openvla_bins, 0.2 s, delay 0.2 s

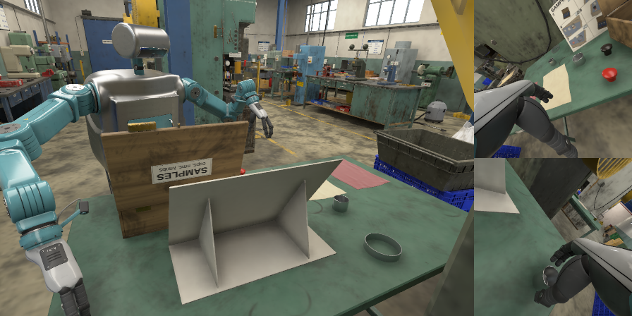R -317 289 501, -2 93 38, 69 29 -66, 66, tips 15 6 125, 21 87 125, 4 87 125. L 102 -119 1203, -2 92 38, -69 -29 66, 96, tips 15 12 123, 21 -106 124, 4 -106 125. Base. Camera 502, 2 -92 -38

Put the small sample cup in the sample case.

128 128 128 128 128 128 164 128 128 128 128 126 128 128 126 128 128 128 128 128 128 128 255 128 128 128 128 128 128 128 128 128 128 128 128
